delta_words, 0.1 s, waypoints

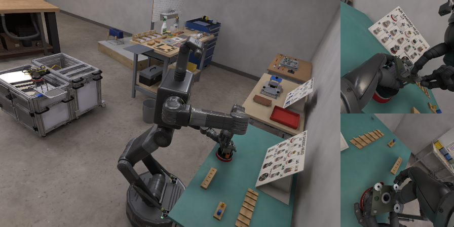R 487 889 1035, 0 100 1, -48 0 -88, 25, tips 14 27 124, 23 67 125, 6 67 125, -10 41 63, -22 39 57. L 515 944 1059, 13 9 -99, -99 -1 -13, 52, tips 9 -15 127, 28 -86 127, 2 -80 132, -13 -118 118, -30 -109 99. Base. Camera 1840, 8 56 82, 99 -14 0

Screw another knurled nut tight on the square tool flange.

R left 1 near 1 ccw 17 close 1t500501500i500500500m500500500r500500501l500500501 L right 0 tipaway 0 close 16t502469496i498518500m500511498r500500500l499499499 B500500500
